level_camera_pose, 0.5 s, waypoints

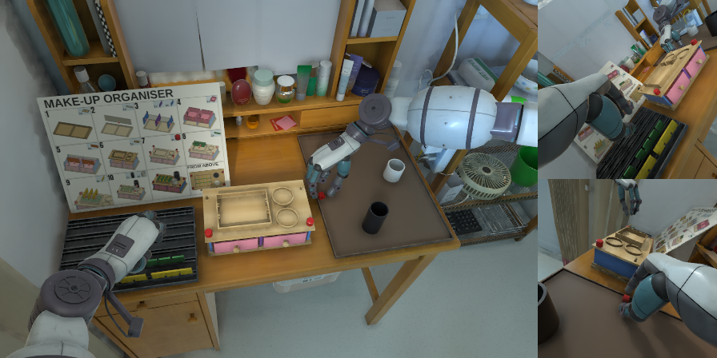R 177 827 593, -6 95 -30, -97 -13 -22, 13, tips 22 35 153, 23 82 155, 9 54 93. L -223 714 365, -4 91 41, -34 38 -86, 20, tips 21 -38 153, 29 -78 155, 5 -78 154. Base. Camera 1605, 3 79 61, 100 -4 0
R544707398494595470403487478013t500500500i500500500m500500500 L444678341496591541466538414020t500500500i500500500m500500500 B500500500

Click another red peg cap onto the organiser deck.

R545707398493595470403486478015t499497501 L444678341496591542466538414020t500501500i500499500
